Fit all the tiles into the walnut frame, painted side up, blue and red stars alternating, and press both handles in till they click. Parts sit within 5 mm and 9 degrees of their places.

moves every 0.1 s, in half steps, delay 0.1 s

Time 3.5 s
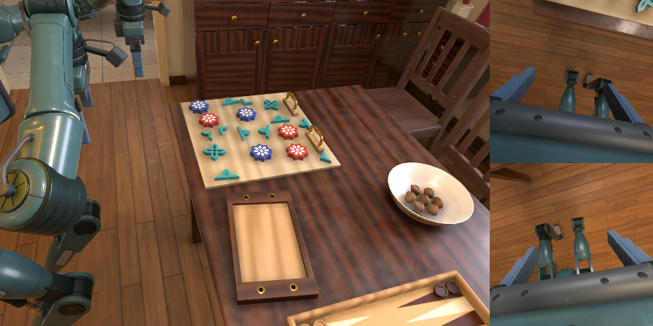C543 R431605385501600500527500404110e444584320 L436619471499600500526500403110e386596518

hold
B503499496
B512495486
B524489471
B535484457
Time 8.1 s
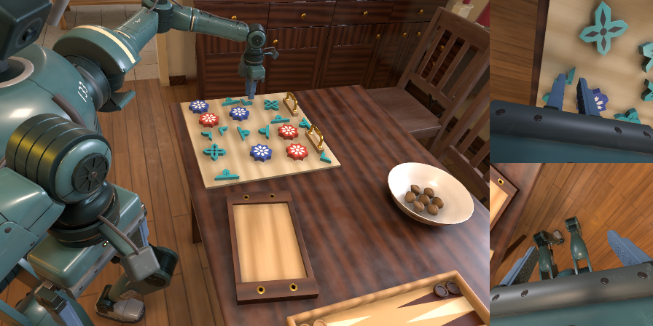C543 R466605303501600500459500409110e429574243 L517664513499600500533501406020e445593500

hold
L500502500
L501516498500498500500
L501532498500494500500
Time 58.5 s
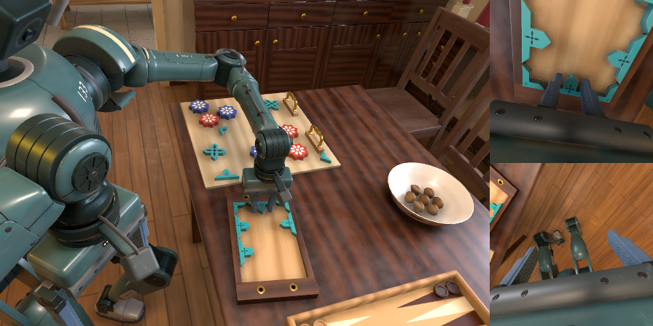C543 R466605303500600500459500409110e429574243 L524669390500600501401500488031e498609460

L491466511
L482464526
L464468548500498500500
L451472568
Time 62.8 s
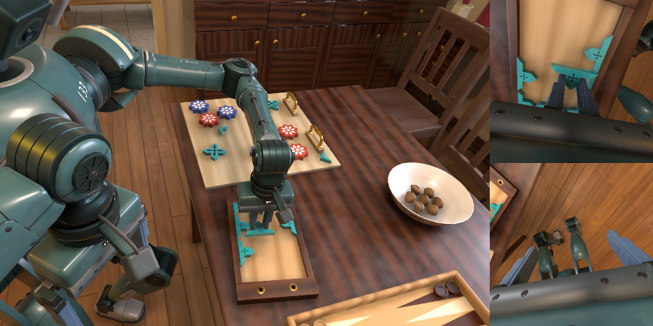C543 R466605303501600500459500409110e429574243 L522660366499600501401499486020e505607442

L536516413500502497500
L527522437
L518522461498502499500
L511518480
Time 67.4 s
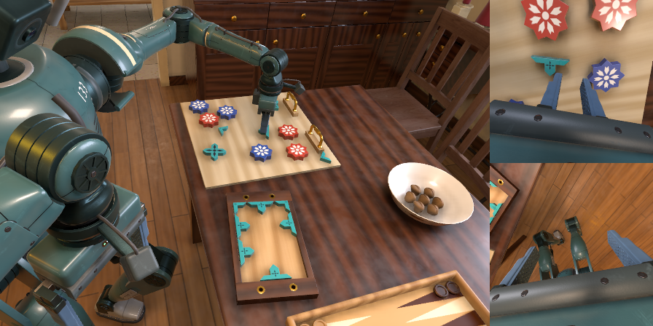C543 R466605303501600500459500409110e429574243 L528660465499600500486499401031e460597496

L499516530500490500500
L500508513
hold
hold
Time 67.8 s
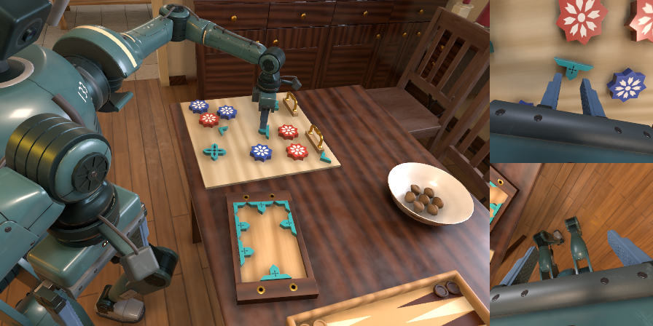C543 R466605303501600500459500409110e429574243 L528664473499600500494500400031e458597496

hold
hold
L501516498
L501532498
L500536500
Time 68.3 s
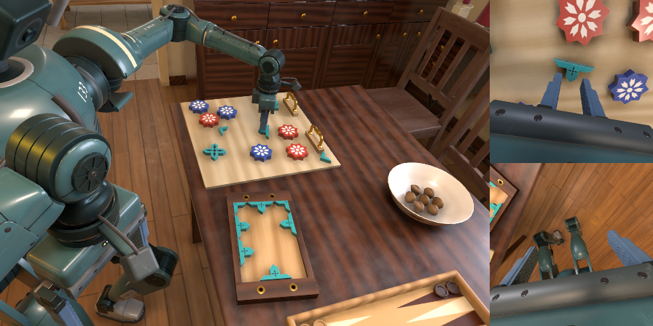C543 R466605303501600500459500409110e429574243 L528666473499600500494500400031e458597496

L500528500
L500518500
L500506500
hold
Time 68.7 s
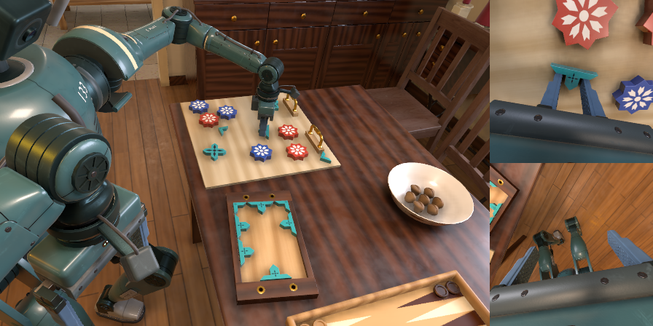C543 R466605303501600500459500409110e429574243 L528671473499600500494500400031e459598496

hold
L500500500500500500484
hold
hold
hold
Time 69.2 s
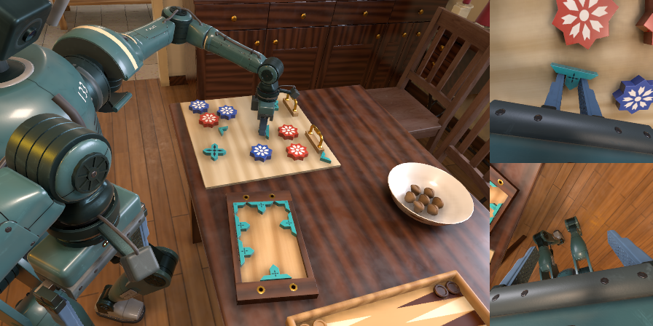C543 R466605303501600500459500409110e429574243 L528671473499600500494500400020e459598496

L500498500
L500486500500500500492
L500472497
L502466484
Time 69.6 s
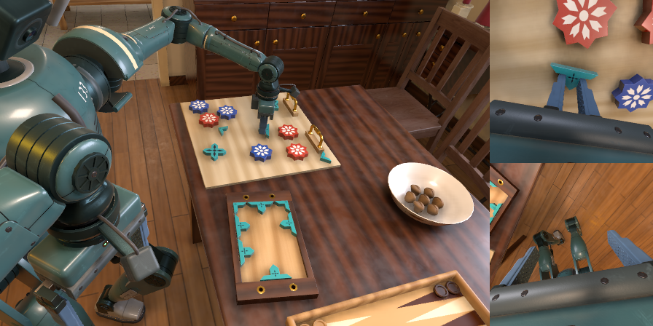C543 R466605303500600500459500409110e429574243 L528669473499600500494500400020e459598496

L505464465500498500500
L507466437500496500504
L510468411500496500500
L513482388500496500500e557506474
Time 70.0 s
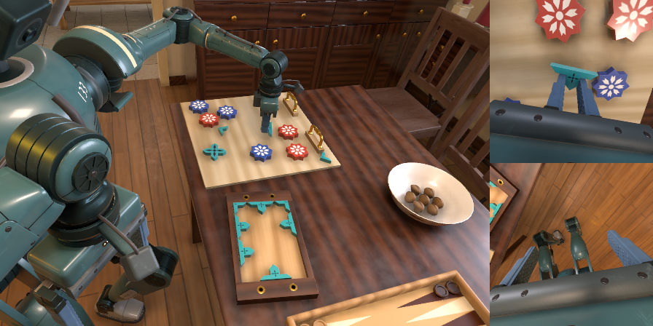C543 R466605303501600500459500409110e429574243 L529662463500600500496500400020e460598495

L516494374500494500500e568510462
L516498367500494500500
L515502366500494500500
L515500366500494500500
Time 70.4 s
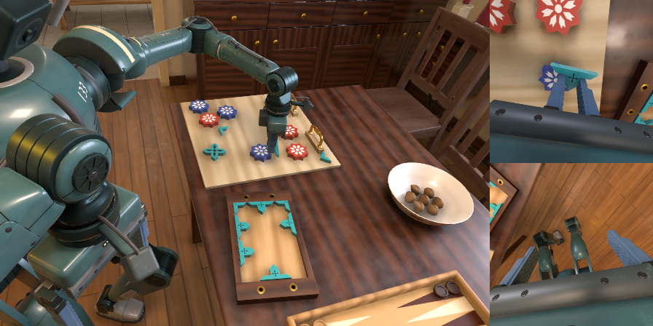C543 R466605303500600500459500409110e429574243 L532660435499600501500501400020e474600487

L516500367498494499500
L516500367498494499500
L515500366500494500500
L515500369500494500500e563508399
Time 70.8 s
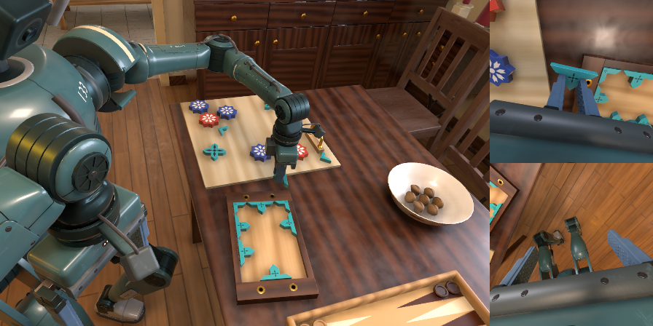C543 R466605303501600500459500409110e429574243 L535660407499600501505501400020e491605471

L515500369498494499500e553502399
L514500370498494499500e545502392
L513502375498494499500
L512510395
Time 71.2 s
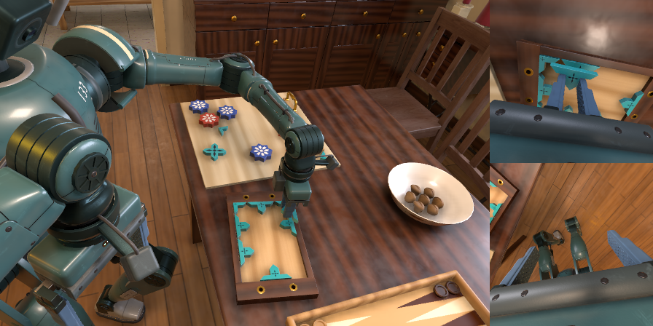C543 R466605303500600500459500409110e429574243 L538660378499600501510501400020e503607448

L512518418498498499500
L508522445500498500500
L505520465500498500500
L502516484
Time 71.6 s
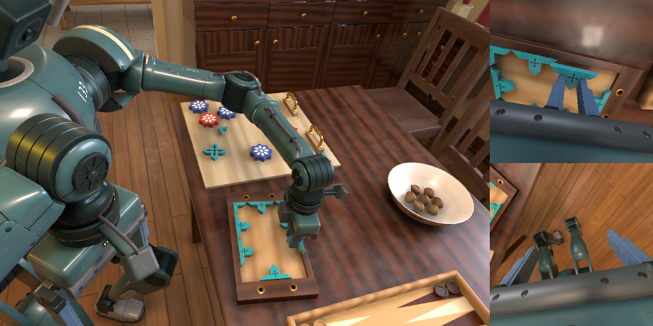C543 R466605303501600500459500409110e429574243 L540664362499600501512501401020e506608430

L499510494
L500506500
hold
hold
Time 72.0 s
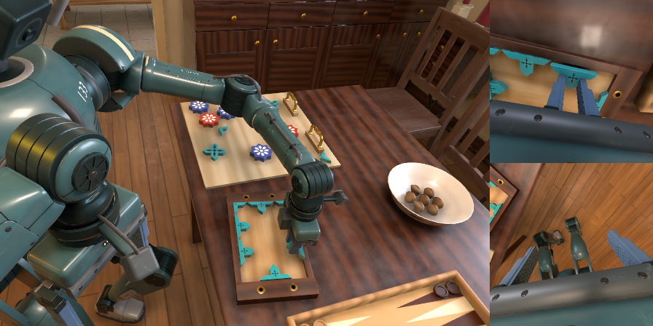C543 R466605303501600500459500409110e429574243 L540666361499600501512501401020e506610428

hold
L500502500
L500506500
L500514500
L500518500
L500514500
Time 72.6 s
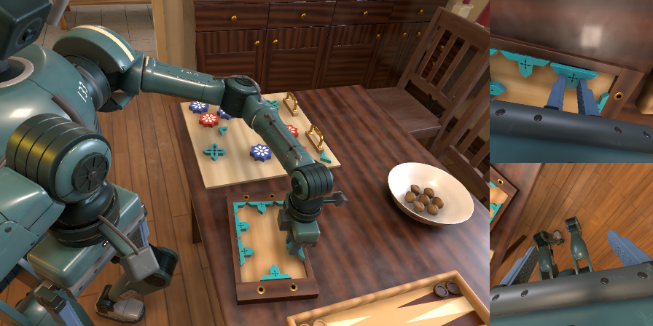C543 R466605303501600500459500409110e429574243 L540668361499600501512501401020e506611428

L500508500
hold
hold
hold
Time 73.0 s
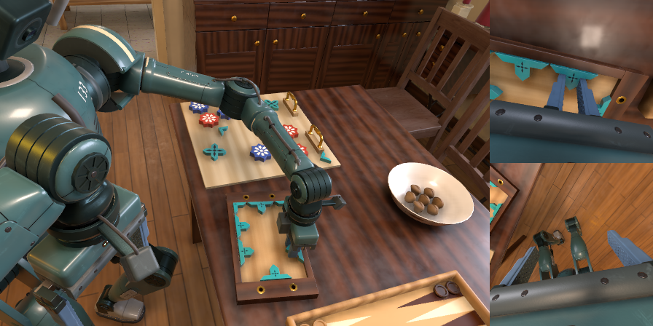C543 R466605303501600500459500409110e429574243 L540670361499600500512500401020e506612427

L500500500500500500515
L500500500500500500511
hold
hold
L500494500
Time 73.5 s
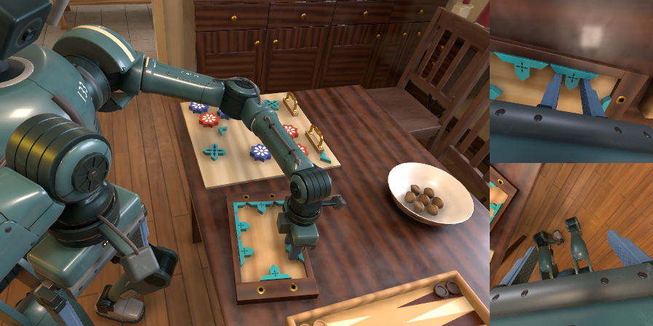C543 R466605303501600500459500409110e429574243 L540670361499600500512500401031e506612427

L500482500
L504470508
L510464523500504500500
L519464546500508500500e501474537
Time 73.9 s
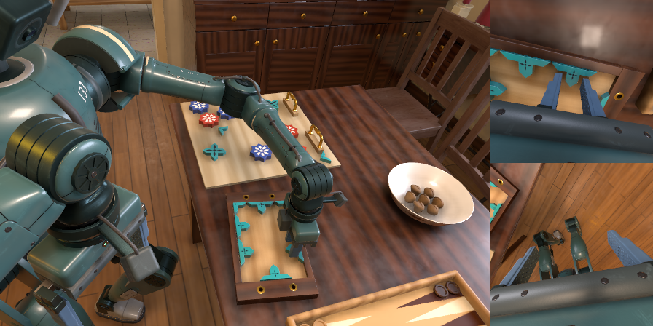C543 R466605303501600500459500409110e429574243 L540666361499600500512501401031e506610428

L532468572500514500500
L544478596500518500500
L550490614500522500500
L554498625500522500500
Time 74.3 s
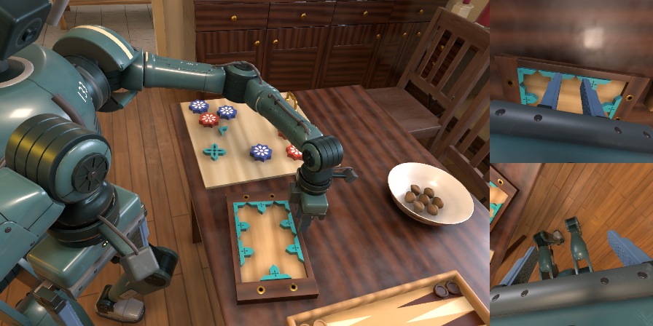C543 R466605303501600500459500409110e429574243 L547659376500600500502500400031e506606439

L556500626500522500500
L557500627500524500500e482488552
L556500626500524500500e485486542
L556500626501524498500e493488528
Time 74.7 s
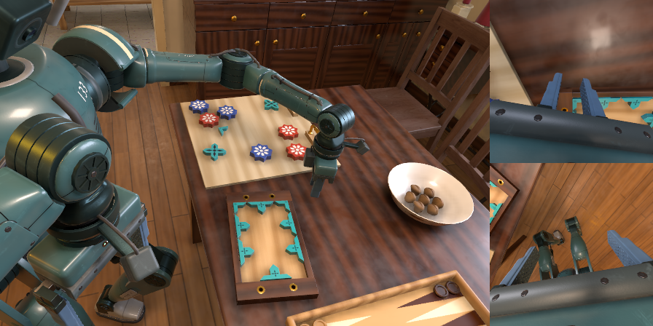C543 R466605303501600500459500409110e429574243 L559659403500600500485500401031e502604452

L556500626503524500500e493494515
L552502618500522500500e498496503
L544514602500518500500e504500488
L536522577501514498500e508500481
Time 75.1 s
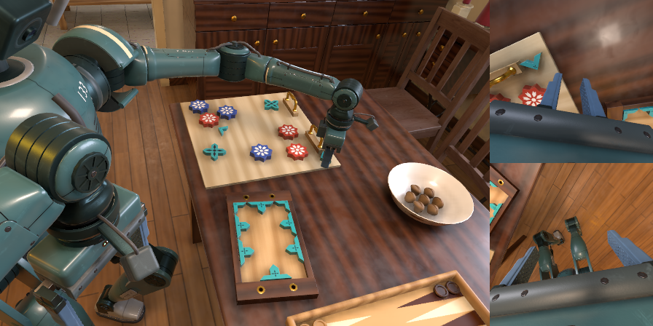C543 R466604303501600500459500409110e429574243 L571659430499600499469499405031e501603456

L523522549503510500500
L513516526501506498500
L505508509
hold
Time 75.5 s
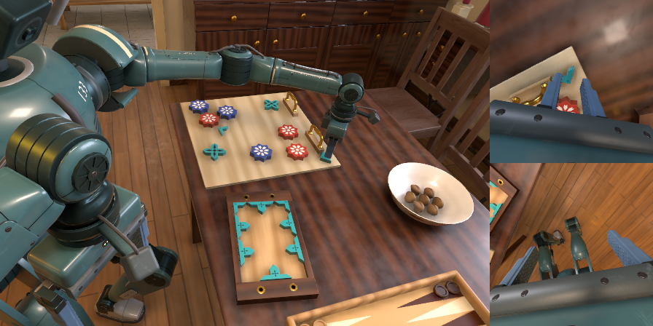C543 R466605303501600500459500409110e429574243 L576663442499600500461499408031e502603452

hold
hold
hold
L501504498500500500489
L502508497
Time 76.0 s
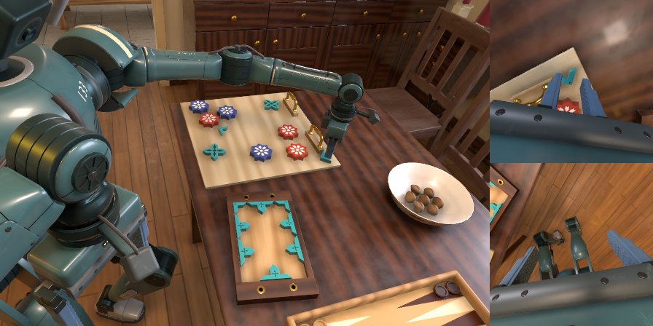C543 R466605303501600500459500409110e429574243 L577664442500600500461500408031e502603452

L501518498
L500526500
L500528500
L501522498
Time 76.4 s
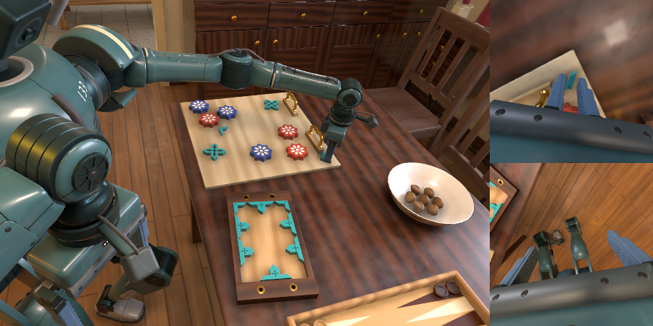C543 R466605303501600500459500409110e429574243 L577668442500600500461500408020e502605450

L501512498
L500504500
hold
hold
L499500502502500501487
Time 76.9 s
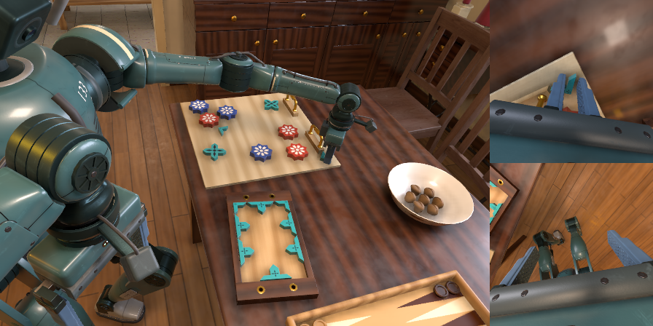C543 R466605303501600500459500409110e429574243 L577670442500600500461500408020e503606449

hold
hold
hold
hold
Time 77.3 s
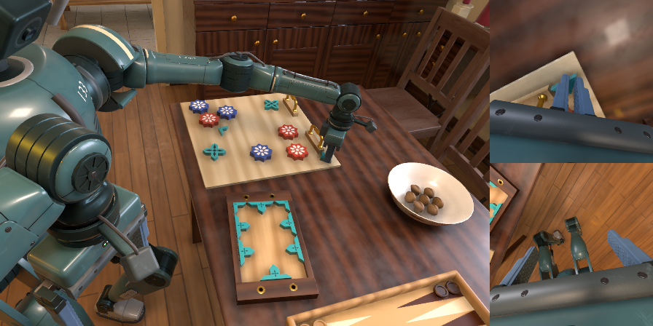C543 R466605303501600500459500409110e429574243 L577670442499600500461500408009e503606449

L501500498500500500497
L501492498500500500497
L500478500500500500497
L495468493
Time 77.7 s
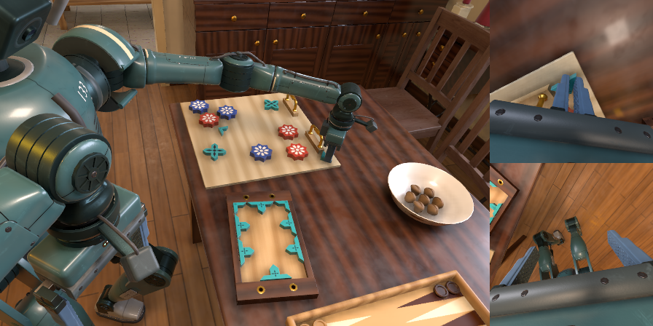C543 R466605303500600500459500409110e429574243 L577669442499600501461500408009e503606449

L489464481500498500500
L477466461500494500500
L466466440500490500500
L454474420500488500500
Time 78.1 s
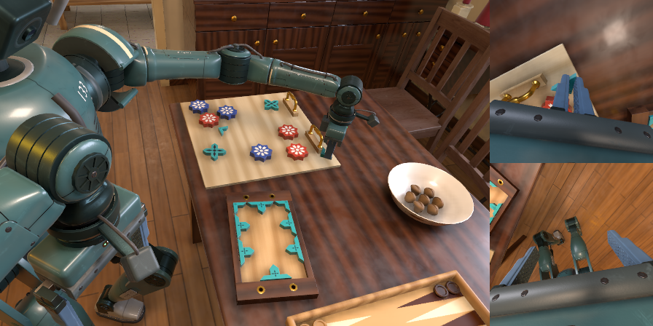C543 R466605303500600500459500409110e429574243 L573662436500600501464501407009e501603454

L444488404498486499500e490498523
L437500396499484502500e497500508
L437502393499484502500
L438500392499484502500
